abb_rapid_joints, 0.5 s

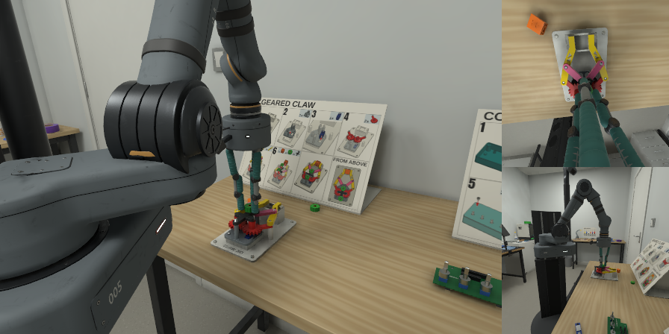R joints -30 -48 24 128 -8 32 -28, 259 360 87, 0 0 -100, 99 13 0, 24. Torso joints 747. Base. Camera 324 -262 399, -9 94 -34, 100 8 -4
MoveAbsJ [-29.8,-47.8,24.1,128.1,-8.3,32.2,-27.8], vmax, fine, tool0;
g_MoveTo 24.2;
Set_torso [747.0];
Set_base [0.0,0.0,0.0];

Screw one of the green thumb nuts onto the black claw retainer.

MoveAbsJ [-35.0,-40.4,22.9,130.8,-7.8,30.5,30.4], vmax, fine, tool0;
g_MoveTo 11.3;
